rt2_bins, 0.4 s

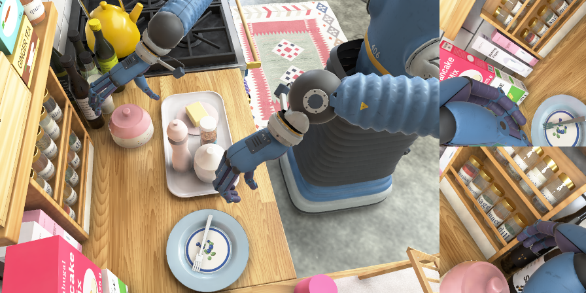R 949 179 1029, 22 8 -97, 91 33 23, 116, tips 15 -43 129, 23 126 132, 6 127 132, -11 127 127. L 700 520 1134, 6 18 -98, -98 -16 -9, 29, tips 15 -19 144, 23 -63 142, 6 -64 142, -10 -65 137. Camera 800 808 1730, -9 -54 -83, -99 16 1

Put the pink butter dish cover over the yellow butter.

0 130 130 114 128 128 128 0 128 128 128 128 128 128 128 128 128 128 128 128 128 128 128 128 128 128 190 128 128 128 128 128 128 128 128 128 128 128 128
